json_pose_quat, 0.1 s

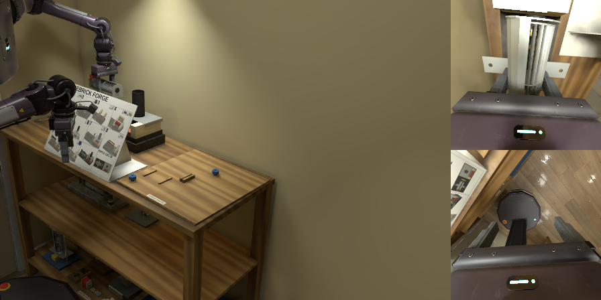R 288 -106 188, 0 0 -100, 0 -100 0, 110. L 380 534 196, 0 0 -100, -78 -63 0, 58. Base. Camera 488 -1410 776, 21 89 -41, 98 -21 6
{"right": {"position": [0.288, -0.106, 0.188], "rotation": [0.001, 1.000, 0.000, -0.001], "gripper": 0.110}, "left": {"position": [0.380, 0.534, 0.196], "rotation": [0.001, 0.903, -0.429, -0.001], "gripper": 0.058}, "base": [0.000, 0.000, 0.000]}

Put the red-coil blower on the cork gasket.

{"right": {"rotation": [0.000, 1.000, 0.000, -0.002]}, "left": {"position": [0.356, 0.557, 0.157], "rotation": [0.002, 0.905, -0.425, -0.001], "gripper": 0.048}}
